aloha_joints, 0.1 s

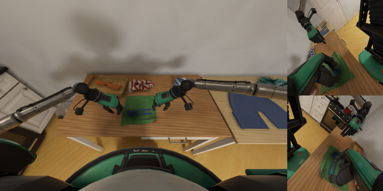R joints 77 55 -105 109 103 -39 -50, 363 -96 1000, 0 0 -100, 0 100 0, 26, tips 15 18 124, 15 75 126, 7 44 74, -10 40 66, -22 39 60. L joints 26 62 -48 112 91 -61 -58, 346 166 1000, 1 -1 -100, 0 100 -1, 18, tips 15 -31 124, 24 -64 126, 6 -63 125, -10 -40 66, -21 -39 60. Torso joints 449. Base. Head 0 52. Camera 76 0 1502, 62 0 -79, 0 -100 0
[0.459, 1.077, -0.830, 1.959, 1.587, -1.060, -1.019, 0.19, 0.015, -0.031, 0.124, 0.024, -0.064, 0.126, 0.006, -0.063, 0.125, -0.010, -0.040, 0.066, -0.021, -0.039, 0.060, 1.347, 0.953, -1.841, 1.900, 1.806, -0.689, -0.877, 0.27, 0.015, 0.018, 0.124, 0.015, 0.075, 0.126, 0.007, 0.044, 0.074, -0.010, 0.040, 0.066, -0.022, 0.039, 0.060, 0.449, 0.000, 0.000, 0.000, -0.001, 0.906]

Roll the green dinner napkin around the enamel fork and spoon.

[0.457, 1.077, -0.828, 1.960, 1.585, -1.060, -1.017, 0.19, 0.015, -0.031, 0.124, 0.024, -0.063, 0.126, 0.006, -0.064, 0.125, -0.010, -0.040, 0.066, -0.021, -0.039, 0.059, 1.335, 0.953, -1.828, 1.900, 1.798, -0.693, -0.872, 0.27, 0.015, 0.018, 0.124, 0.015, 0.075, 0.125, 0.007, 0.043, 0.073, -0.010, 0.040, 0.066, -0.021, 0.039, 0.059, 0.447, 0.000, 0.000, 0.000, 0.000, 0.905]
